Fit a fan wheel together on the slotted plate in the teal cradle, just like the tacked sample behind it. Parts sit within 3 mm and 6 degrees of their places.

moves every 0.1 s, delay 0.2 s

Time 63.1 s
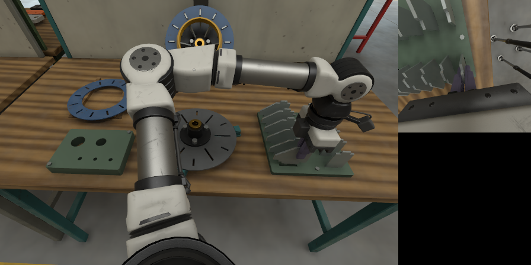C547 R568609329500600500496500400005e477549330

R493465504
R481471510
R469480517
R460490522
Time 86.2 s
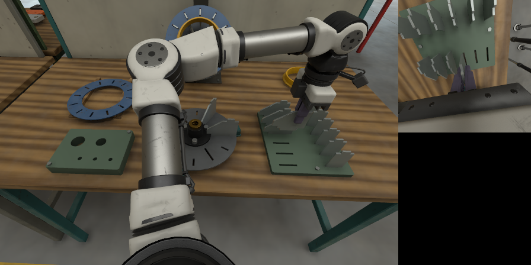C547 R568595350500600500500500400005e481547329

R476490508500481500500
R474495508500482500500
R473498509500482500500
R473499509500482500500
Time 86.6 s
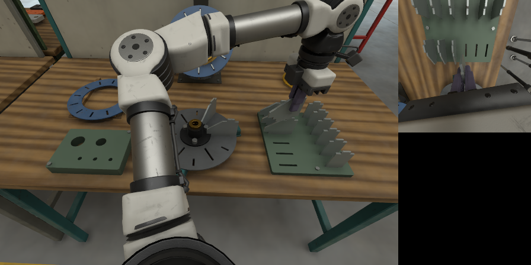C547 R560587352500600500527500404005e473542326

R474499509500482501500
R474499509500482501500
R474499509500482500500
R473499509500482500500e480506494
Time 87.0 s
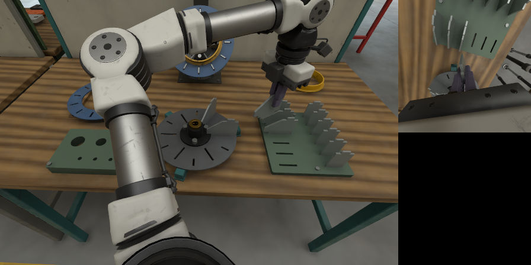C547 R550587356500600500549500413005e466541323

R473499509500482500500e481512497
R473500509500482500500
R473499509500482501500
R473499509500482501500
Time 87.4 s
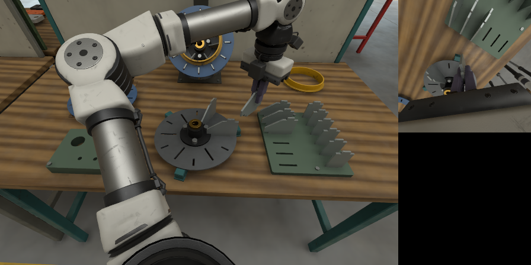C547 R537587360500600500573500431005e456543319

R473500509500481500500
R473500509500481500500
R473499508500482500500
R474499508500482500500
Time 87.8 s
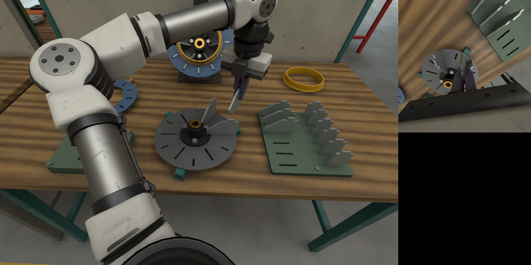C547 R527587363500600500587500451005e451542316

R473499509500482500500
R473499510500482500500
R473499509500482500500
R473499509500482501500
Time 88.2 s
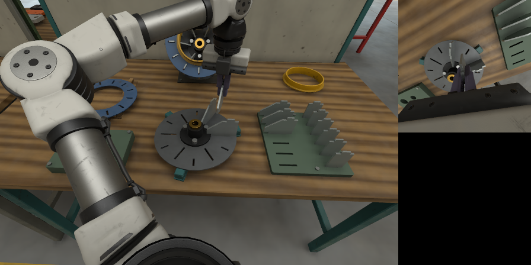C547 R515587367500600500597500476005e445541311

R473499509500482501500
R474499508500482500500
R473499508500482500500
R473499509500482500500e491503494
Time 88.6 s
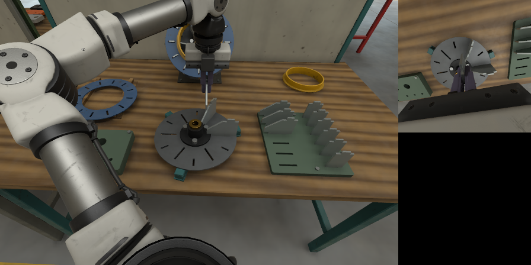C547 R502587372500600500600500506005e440540306

R474500509500482500500e490510497
R475502508500482500500e490514498
R479510507500484500500
R484519505500487500500
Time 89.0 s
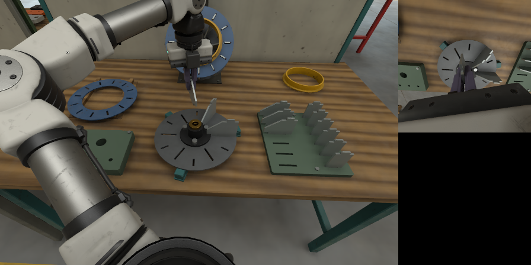C547 R492587375500600500596500530005e437542304

R492528502500493501500
R498531500
R500529500
R500524500
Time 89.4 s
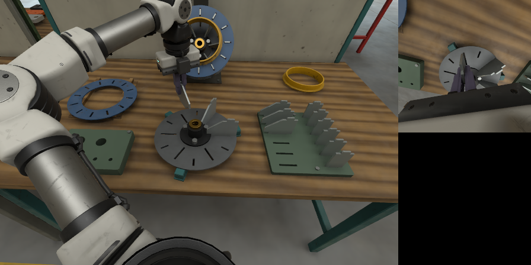C547 R485594377500600500588500547005e434546304

R500518500
R500514500
R500507500
hold
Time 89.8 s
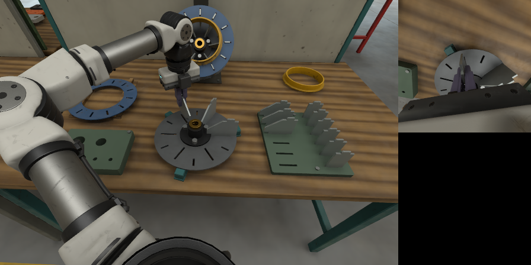C547 R485605377499600500588501547005e432551304

hold
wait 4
R500501499
R500503499
R500504500
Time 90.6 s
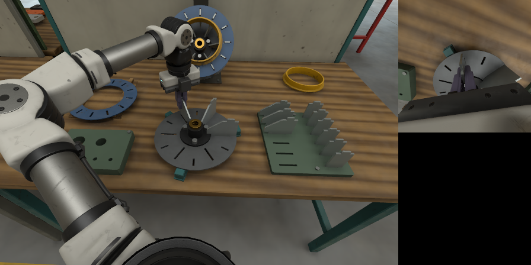C547 R485607377499600500588500547005e432552304

R500503500
R500502500
R500502500
hold
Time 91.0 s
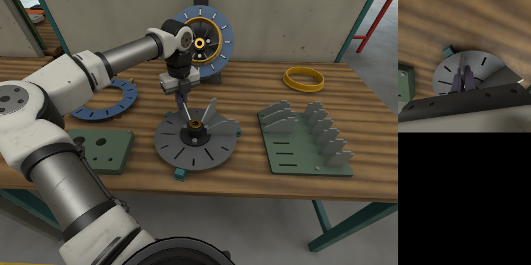C547 R485609377500600500588500547005e432553304

hold
hold
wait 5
R500501500
R500502500
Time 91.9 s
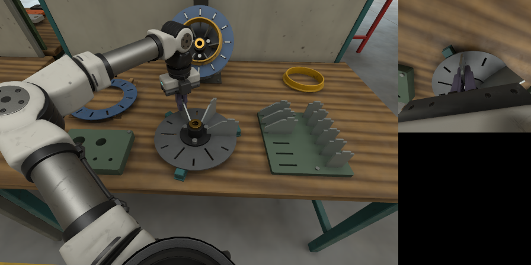C547 R485610377499600500588500547005e432553304

R500503500
R500502500
hold
hold
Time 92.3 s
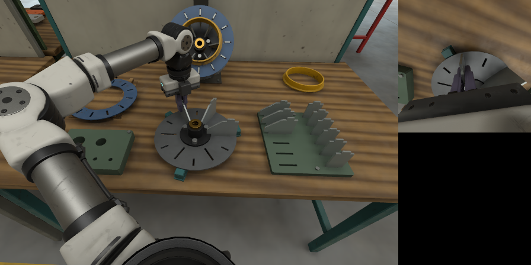C547 R485611377499600500588501547005e432553305

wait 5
R500501500500499500514
R500501500500499500513
hold
hold
hold
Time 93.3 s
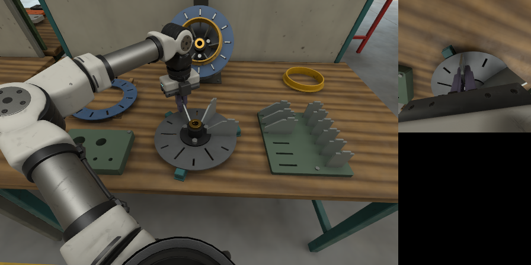C547 R485611377500600500588501548005e432554305

hold
hold
hold
R500491500
R500481500
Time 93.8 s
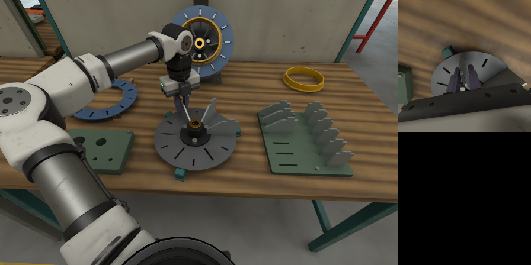C547 R485611377500600500588501548018e432554305

R500471500
R503467500500499499500
R517470501500494500500
R533478502500487500500
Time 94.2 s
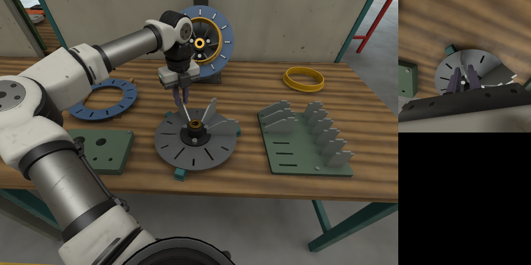C547 R485602377500600500588500548018e432550304

R546489503500483500500
R551497502500482500500e528495521
R553500502500482500500
R554501502500483500500e531507525
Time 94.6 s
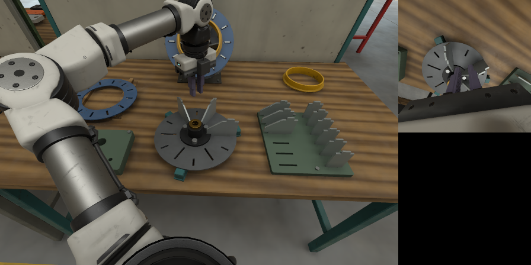C547 R500594378500600500577500564018e440544309

R554500502500483500500
R553501502500482500500e535503522
R553500502501482500500
R554500503500482500500
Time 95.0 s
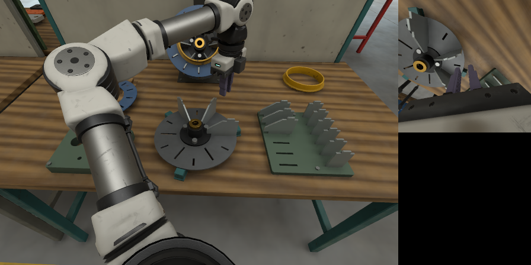C547 R523594379500600500558501581018e454545319

R555500503500482499500
R554501503500482499500
R553500503501483500500
R550500503501483500500
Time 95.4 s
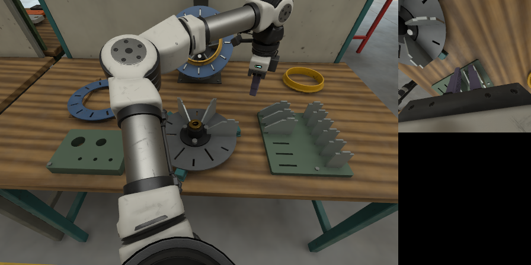C547 R546595380500600499534501594018e471545326

R544505502501485500500
R534511502500487500500
R521516501500491500500
R509518501500494500500
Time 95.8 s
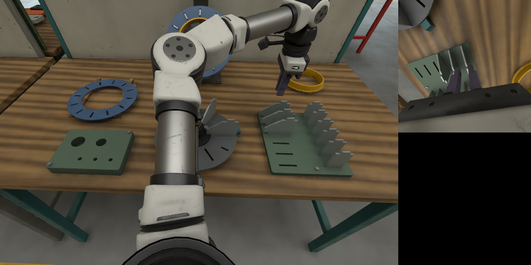C547 R566596381500600500511500599018e491545330

R502512501
hold
hold
hold
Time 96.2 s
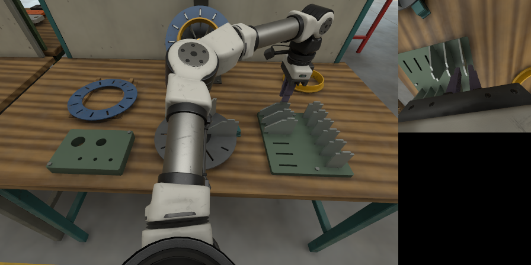C547 R570602382499600500504500600018e496548331

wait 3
R499508499
R498516499
R499524500
R500527500
